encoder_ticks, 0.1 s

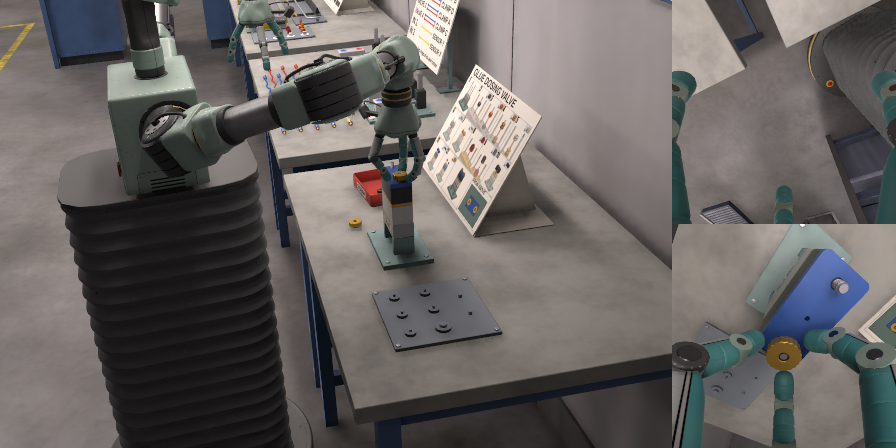R joints 119 42 -113 103 -101 100 -157, 483 -231 198, 0 0 -100, 100 2 0, 38, tips 0 -27 147, 23 13 147, -23 13 147. L joints -3 125 28 123 -82 107 -82, 304 336 323, 0 0 -100, 0 -100 0, 142, tips 0 82 147, 71 -41 147, -71 -41 147. Torso joints 354. Base. Camera 21 -1684 864, 19 87 -45, 97 -25 -7
3407,2529,758,3222,902,3183,265,38,0,-27,147,23,13,147,-23,13,147,2014,3476,2366,3445,1116,3261,1119,142,0,82,147,71,-41,147,-71,-41,147,354,0,0,2048

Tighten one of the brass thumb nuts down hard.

3407,2528,757,3223,903,3183,247,38,0,-26,147,23,14,147,-23,13,147,2014,3476,2366,3445,1116,3261,1119,142,0,82,147,71,-41,147,-71,-41,147,354,0,0,2048
